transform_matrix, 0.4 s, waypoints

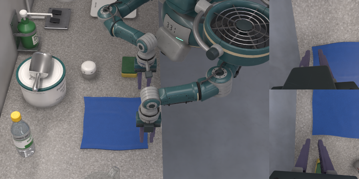R 269 -14 69, 1 0 -100, 73 -68 0, 22. L 437 169 69, 0 0 -100, 73 -68 0, 22. Camera 1048 695 1278, -46 -45 -76, -72 69 3
right matrix: 0.680 0.733 0.006 0.269 0.733 -0.680 0.003 -0.014 0.006 0.002 -1.000 0.069; gripper: 0.022
left matrix: 0.682 0.731 0.001 0.437 0.731 -0.682 -0.002 0.169 -0.001 0.002 -1.000 0.069; gripper: 0.022

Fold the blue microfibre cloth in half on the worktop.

right matrix: 0.680 0.733 0.006 0.278 0.733 -0.680 0.003 -0.007 0.006 0.002 -1.000 0.014
left matrix: 0.682 0.731 0.001 0.428 0.731 -0.682 -0.002 0.161 -0.001 0.002 -1.000 0.014
